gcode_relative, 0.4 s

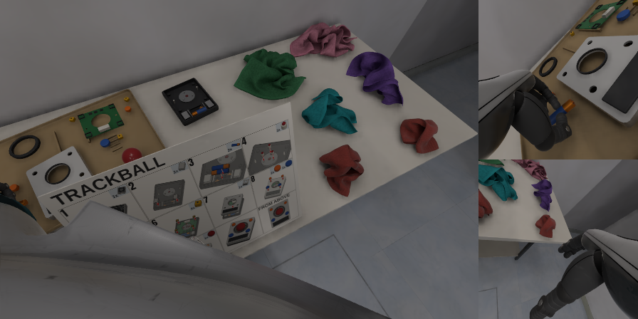R 391 -410 189, 0 0 -100, 100 0 0, 96, tips 15 -12 123, 21 106 124, 4 106 125. L 98 600 30, 5 4 -100, -70 -71 -7, 2, tips 18 -33 107, 18 -57 108, 7 -44 64. Base. Head 20 60. Camera 123 23 567, 47 17 -87, 34 -94 0

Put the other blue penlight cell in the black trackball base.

T2 G91 G1 X85.9 Y-33.3 Z73.9 A-0.9 B3.1 C2.8 S0.3
T2 M100 (middle) 0.0 -0.5 -1.0
